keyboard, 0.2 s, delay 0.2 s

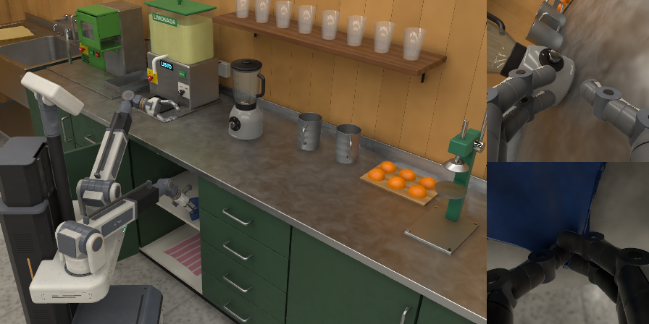R -246 1519 2225, 44 81 39, 64 2 -77, 0, tips 0 -6 143, 12 0 143, -12 7 145. L -314 1041 2330, 94 18 -28, -29 84 -45, 20, tips 0 19 146, 12 -18 146, -12 -18 146. Camera 2073, 0 49 87, 100 -1 0

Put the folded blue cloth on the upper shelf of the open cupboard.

R> f8
